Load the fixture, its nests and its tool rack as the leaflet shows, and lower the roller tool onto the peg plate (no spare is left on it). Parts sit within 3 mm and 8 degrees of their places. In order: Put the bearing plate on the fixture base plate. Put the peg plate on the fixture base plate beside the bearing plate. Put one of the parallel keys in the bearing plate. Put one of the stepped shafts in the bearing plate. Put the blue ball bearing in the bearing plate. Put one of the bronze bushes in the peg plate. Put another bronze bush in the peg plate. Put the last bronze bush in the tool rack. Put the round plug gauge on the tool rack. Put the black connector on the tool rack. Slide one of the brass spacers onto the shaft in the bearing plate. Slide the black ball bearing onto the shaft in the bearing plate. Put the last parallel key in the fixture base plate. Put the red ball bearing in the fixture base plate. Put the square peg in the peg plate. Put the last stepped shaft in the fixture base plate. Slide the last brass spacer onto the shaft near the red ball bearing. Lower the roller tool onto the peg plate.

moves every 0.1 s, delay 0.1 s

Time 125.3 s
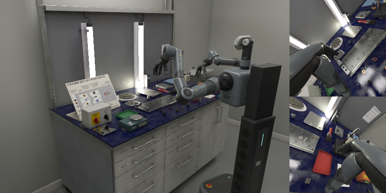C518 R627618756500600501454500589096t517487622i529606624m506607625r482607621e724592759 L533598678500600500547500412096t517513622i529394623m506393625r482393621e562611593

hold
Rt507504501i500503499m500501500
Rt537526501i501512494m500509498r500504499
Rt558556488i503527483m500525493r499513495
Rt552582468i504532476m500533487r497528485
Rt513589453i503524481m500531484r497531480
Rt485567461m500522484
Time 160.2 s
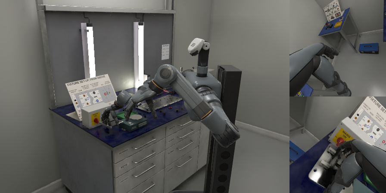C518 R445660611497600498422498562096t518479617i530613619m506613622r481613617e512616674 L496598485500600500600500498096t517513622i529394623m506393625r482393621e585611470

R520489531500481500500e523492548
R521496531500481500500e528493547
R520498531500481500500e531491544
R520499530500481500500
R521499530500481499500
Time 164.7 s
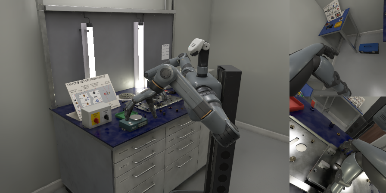C518 R538667748504600502570499428096t517479617i530613619m506613623r481613617e580577722 L496597486500600499600500498096t517513622i529394623m506393625r482393621e584611470

Ri500488504r499497501
Ri500488504r499497501
R503501498i500488504r499497501
R506504497i500488504r499497501
R505505498i500488504r499497501
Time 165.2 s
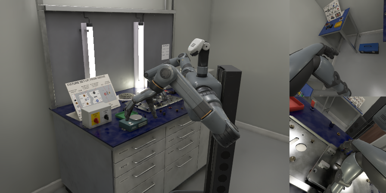C518 R538667747504600502570499428096t517479617i530613619m506613623r481613617e580577722 L496597486500600499600500498096t517513622i529394623m506393625r482393621e584611470

R502504499i500488504r499497501
R500503500i500488504r499497501
R500502500i500488504r499497501
R500501500i500488504r499497501
R500501499i500488504r499497501
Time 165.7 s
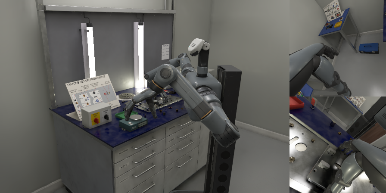C518 R539670747504600502570499428096t517479617i530613619m506613623r481613617e580577722 L496597486500600499600500498096t517513622i529394623m506393625r482393621e584611470

R500501499i500488504r499497501
R500501499i501488504r499497501
Ri501488504r499497501
Ri501488504r499497501
R501499499500500501500i501488504r499497501
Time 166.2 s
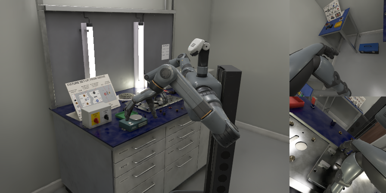C518 R539671747504600502570499428096t517479617i530613619m506613623r481613617e579578722 L496597486500600499600500498096t517513622i529394623m506393625r482393621e584611470

Ri501488504r498497501
Ri501488504r498497501
R500499500t500517505i501491503m500489502r499498501
Rt500505502i500497501m500496501r500499500
R500499499500500500500t500499500i500501500m500501500r500501500
Rt500498499i500501499m500501499r500501499
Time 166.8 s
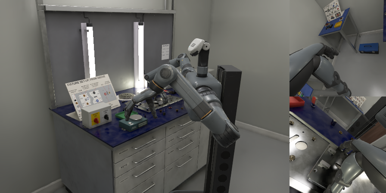C518 R539672747503600502570499429096t517478617i530614619m506613623r481614617e579578722 L496597486500600499600500498096t517513622i529394623m506393625r482393621e584611470

Rt500498499i500502499m500502499r500502498
Rt500498499i500502498m500502498r500503498
Rt500496498i501505496m500506495r499506496
Rt499495498i500503497m500507494r500504497
Rm500505496r500503498
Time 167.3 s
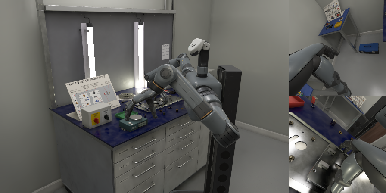C518 R539671747503600502570499429096t518475616i530618616m506618619r481619614e579577722 L496598485500600499600500498096t517513622i529394623m506393625r482393621e584611470

Rt499498499i500501500m500502498
Rt500501500
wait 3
R500498501
R499490502500501500500
R497482504500503500500
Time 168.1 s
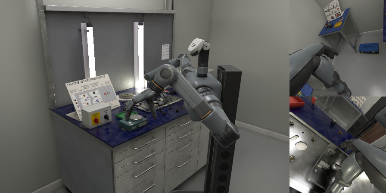C518 R539671747503600502570499429096t517475616i531619615m506621616r481620613e580577722 L496598485500600500600500498096t517513622i529394623m506393625r482393621e584611470

R493481508500507500500m500499500
R488484513500511500500
R484489517499515500500
R483493519499518500500
R482497518500519499500
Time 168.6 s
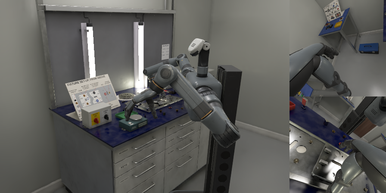C518 R534663753503600501555499416096t517475616i531619615m506620616r481620613e578579722 L496598485500600500600500498096t517513622i529394623m506393625r482393621e584611470

R482498516500519499500
R483499514500519500500
R483500513500519500500e482511499
R483500512500518500500
R483500511501518500500
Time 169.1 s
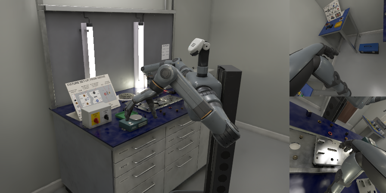C518 R524662761504600499522498402096t517475616i531619615m506620616r481620613e568587723 L496597485500600500600500498096t517513622i529394623m506393625r482393621e585611470

R485500509501519500500
R485499508500519501500
R485499507500518501500
R485499506500519500500
R486499505500519500500
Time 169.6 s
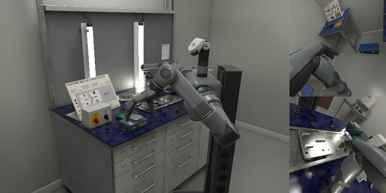C518 R516662766504600498487499401096t517475616i531619615m506620616r481620613e561592723 L496598485500600500600500498096t517513622i529394623m506393625r482393621e585611470

R486499504500518500500
R487500503500518500500
R487499501500519500500
R487499501500519500500
R487499500500519500500
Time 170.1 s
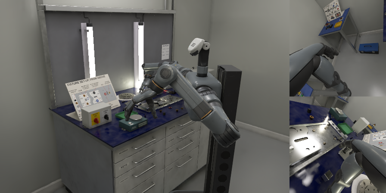C518 R509661767503600497453499412096t517475616i531619615m506620616r481620613e561592723 L496598485500600499600500498096t517513622i529394623m506393625r482393621e585611470

R487499499500519500500
R488498499500518500500
R489499498500518500500
R489499497500519500500
R489499496500519501500
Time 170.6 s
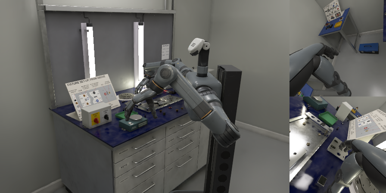C518 R502661767502600496425499434096t517475616i531619615m506620616r481620613e567587723 L496598485500600499600500498096t517513622i529394623m506393625r482393621e585611470

R489498496500519501500
R490499496500519500500
R490499495500518500500
R490499495500518500500
R491499494500519500500
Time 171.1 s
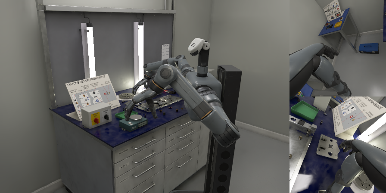C518 R496661765501600496407499464096t517475616i531619615m506620616r481620613e575581723 L496598485500600499600500498096t517513622i529394623m506393625r482393621e585611470

R491499493500519500500
R491499494500518500500
R491499494500519500500
R492500494501519500500
R493500493501519500500
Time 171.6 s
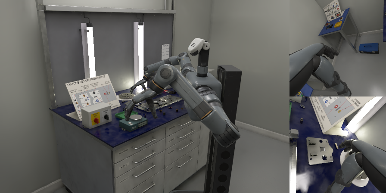C518 R491660762499600496400499499096t517475616i531619615m506620616r481620613e580575722 L496598485500600499600500498096t517513622i529394623m506393625r482393621e585611470

R492499493500519500500
R493499493500519500500
R493500493500519500500
R493500493500519500500
R492500493500519500500e502500500
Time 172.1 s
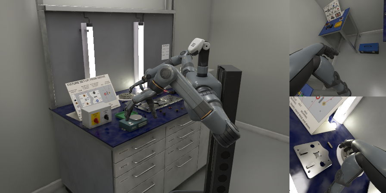C518 R487660758498600497406499533096t517475616i531619615m506620616r481620613e583571720 L496598485500600499600500498096t517513622i529394623m506393625r482393621e585611470

R492499493500519501500
R493498493500519501500
R495500494500520500500
R494499493500520500500
R493499493500519500500
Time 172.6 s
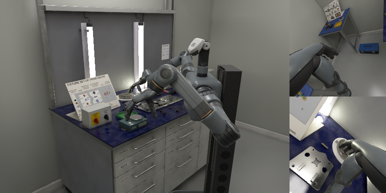C518 R483660754497600498423499564096t517475616i531619615m506620616r481620613e583572720 L496597485500600499600500498096t517513622i529394623m506393625r482393621e585611470

R494499493500519500500
R495500493500519500500
R495499493500518500500
R496499493500518500500
R496499494500519499500
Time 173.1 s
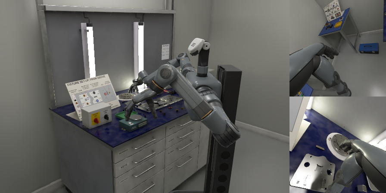C518 R480659750496600499450499587096t517475616i531619615m506620616r481620613e579576722 L496598485500600499600500498096t517513622i529394623m506393625r482393621e585611470

R496500494500519499500
R496501494500518499500
R496501494500518500500
R497501495500519499500
R497503495500519499500
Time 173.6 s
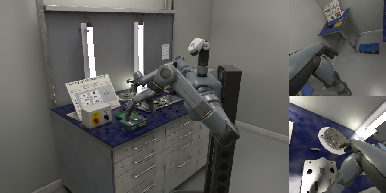C518 R478660747496600501483499599096t517475616i531619615m506620616r481620613e572584723 L496598485500600499600500498096t517513622i529394623m506393625r482393621e585611470

R497504495500519500500
R497505495500518499500
R497504496500518499500
R498504497500519499500
R498504497500519500500
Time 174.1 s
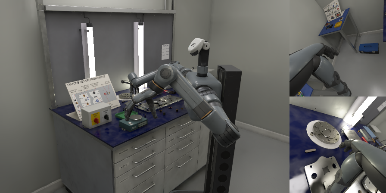C518 R476661745497600502519499598096t517475616i531619615m506620616r481620613e563592723 L496598485500600499600500498096t517513622i529394623m506393625r482393621e585611470

R498504497501519500500e482511495
R499505497500518499500e483509494
R499505498500518499500
R499504498500517499500
R499502499500511500500
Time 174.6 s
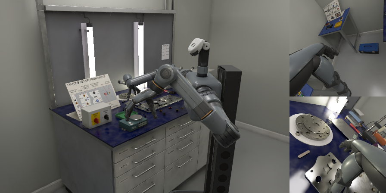C518 R476664744499600503551498586096t517475616i531619615m506620616r481620613e554599720 L496598485500600500600500498096t517513622i529394623m506393625r482393621e585611470

R500501500500504500500
hold
hold
R500502499500506500500
R499504499500513500500
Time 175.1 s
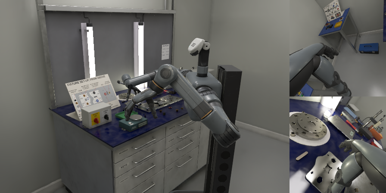C518 R476664744499600503558498582096t517475616i531619615m506620616r481620613e551601719 L496597485500600499600500498096t517513622i529394623m506393625r482393621e585611470

R499505499500513500500
R500504500500510499500
R500502500
R500501500500502500500
hold
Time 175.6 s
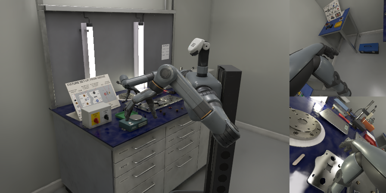C518 R475666743500600503571498570096t517475616i531619615m506620616r481620613e546604717 L496598485500600499600500498096t517513622i529394623m506393625r482393621e585611470

hold
R501515499
R503529498
R502528499
R500518500500500501500
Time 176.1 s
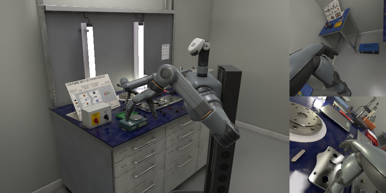C518 R476674743500600503571498570096t517475616i531619615m506620616r481620613e546606717 L496598485500600500600500498096t517513622i529394623m506393625r482393621e585611470

R500509500
R501504499
hold
R500500500
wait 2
R500500500t500503501i500497502m500498502r500497502
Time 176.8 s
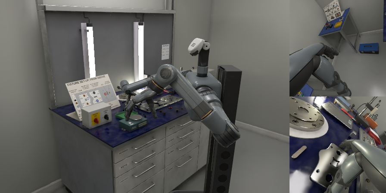C518 R476678743499600503571498570096t517475616i531619615m506620616r481620613e546609716 L496598485500600499600500498096t517513622i529394623m506393625r482393621e585611470

Rt500505502i499495503m500496503r501495503
Rt500505502i499495503m500496503r501495503
R500501500t500501500i499495503m500495503r500496503
Rt500499499i500501499m500495503r500496503
Ri500501499m500495503r500501500
R500502500500500500500m500494503
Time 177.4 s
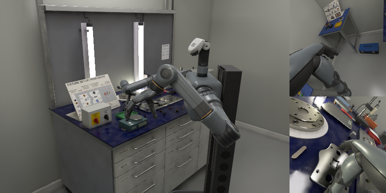C518 R476677743499600504571498570096t517478617i530616617m506617619r481615617e546609716 L496598485500600500600500498096t517513622i529394623m506393625r482393621e585611470

R500503500
Ri500501500m500493504
hold
Rm500492504
Rm500490503
hold
Rt499504501i500496501m500493501r500498501
Rt499513505i499491504m500491502r500497501
Rt500522506i499487505m500488502r500496502
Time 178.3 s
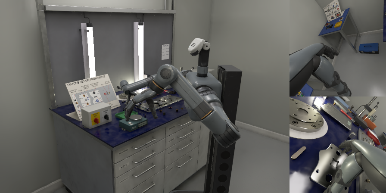C518 R476677743501600505571496570096t517478617i530617617m506615622r481616616e545609716 L496598485500600500600500498096t517513622i529394623m506393625r482393621e585611470

Rt500526507i499487505m500486503r500496502
Rt500525506i499488504m500486503
Rt500524506i499487504r500495502
Ri499487504
Ri499488505
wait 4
R500503500
R500502500
R500500500
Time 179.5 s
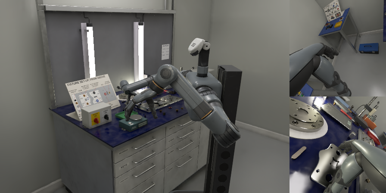C518 R476677743500600505571496570096t517481618i530615618m506615622r481615617e545609716 L496598485500600500600500498096t517513622i529394623m506393625r482393621e585611470

R500497500
R500492500
R500488500
R500490500
hold
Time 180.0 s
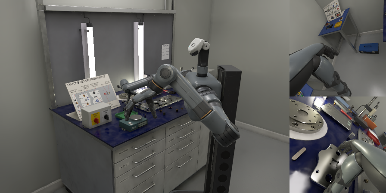C518 R476675743500600504571498570096t517480618i530614619m506614622r481614617e546608716 L496597486500600499600500498096t517513622i529394623m506393625r482393621e585611470

R500497500t501524506i500489504m500486503r500496502
hold
hold
Ri500489503r500495502
R501498499
